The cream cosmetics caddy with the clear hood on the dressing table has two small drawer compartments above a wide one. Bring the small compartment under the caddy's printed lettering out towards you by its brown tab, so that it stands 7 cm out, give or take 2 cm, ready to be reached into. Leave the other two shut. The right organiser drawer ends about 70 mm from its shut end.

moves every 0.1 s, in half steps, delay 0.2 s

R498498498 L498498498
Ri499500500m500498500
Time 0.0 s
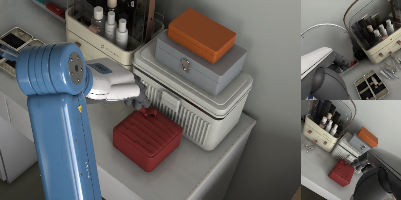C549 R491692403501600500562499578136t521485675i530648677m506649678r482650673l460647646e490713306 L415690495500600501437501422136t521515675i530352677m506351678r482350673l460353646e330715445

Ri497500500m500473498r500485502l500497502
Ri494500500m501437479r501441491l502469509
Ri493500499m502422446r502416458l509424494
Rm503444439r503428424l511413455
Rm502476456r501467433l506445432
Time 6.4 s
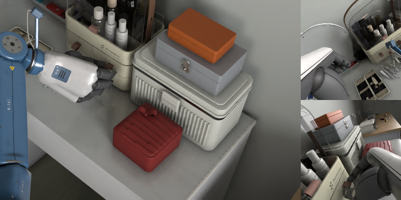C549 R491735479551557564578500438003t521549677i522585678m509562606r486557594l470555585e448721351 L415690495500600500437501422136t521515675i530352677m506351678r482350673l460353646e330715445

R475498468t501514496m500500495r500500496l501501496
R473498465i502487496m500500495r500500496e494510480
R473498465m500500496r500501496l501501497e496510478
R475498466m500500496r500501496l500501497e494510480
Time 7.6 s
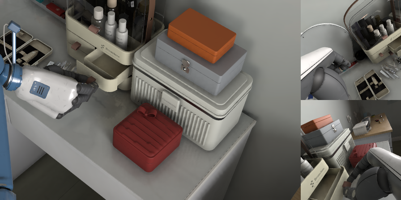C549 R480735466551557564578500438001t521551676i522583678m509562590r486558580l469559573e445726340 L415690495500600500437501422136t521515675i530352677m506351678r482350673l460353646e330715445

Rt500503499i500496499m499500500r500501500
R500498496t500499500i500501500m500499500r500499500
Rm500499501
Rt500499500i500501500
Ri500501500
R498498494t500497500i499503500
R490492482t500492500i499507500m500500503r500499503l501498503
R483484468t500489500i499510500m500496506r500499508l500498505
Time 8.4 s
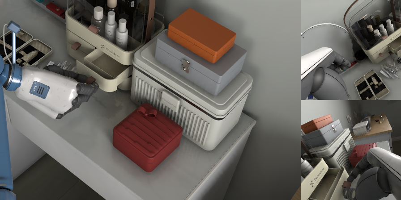C549 R480735466551557564578500438004t521548676i522585678m509563590r486559580l469559572e445726340 L415690495500600500437501422136t521515675i530352677m506351678r482350673l460353646e331716445

R481468456t500488500i499511500m500499509r500499508l501496506
R481456450502502500500t500489500i500511500r500499505l501499507e504504478
R485450454i500507500m500500505r500500503l501499505e508502484
R493450464m499500503r500500503l500501504
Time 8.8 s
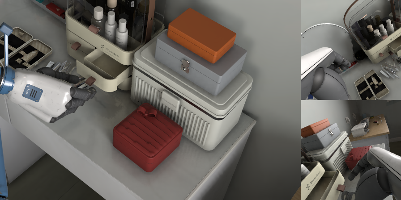C549 R477731459551558564579500438021t521536676i521597678m510560598r486557588l469555578e444728336 L415690495500600500437500422136t521515675i530352677m506351678r482350673l460353646e331716445

R497460472m499500503r500500503l500500503
R498468480m500500503r500500503
R498482490m500501503r500500503l501500502
R500492496m500501503
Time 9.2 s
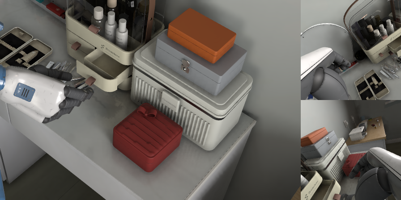C549 R475722451551557564578501438030t521531676i521603678m509561602r486557591l469556583e445728332 L415690495500600500437500422136t521515675i530352677m506351678r482350673l460353646e330715445

hold
hold
hold
hold
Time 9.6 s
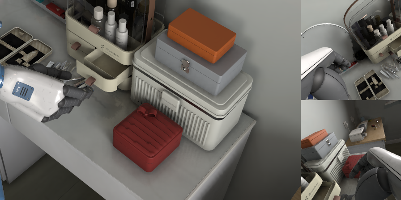C549 R475720451551557564578500437030t521531676i522603678m509561605r486557594l470556585e445728332 L415690495500600500437500422136t521515675i530352677m506351678r482350673l460353646e330715445

hold
hold
hold
hold
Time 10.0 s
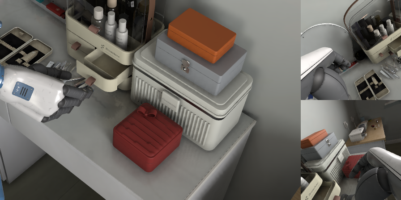C549 R475720451551557564578500437030t521531676i522603678m509561605r486557594l470556585e445728332 L415690495500600500437501422136t521515675i530352677m506351678r482350673l460353646e330715445

hold
hold
hold
hold
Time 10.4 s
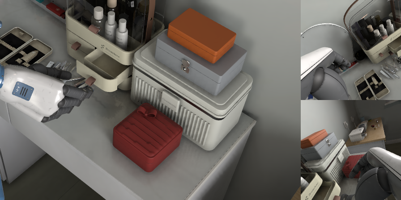C549 R475720451551557564578500437030t521530676i522603678m509561605r486557594l470556585e445728332 L415690495500600500437501422136t521515675i530352677m506351678r482350673l460353646e330715445

done
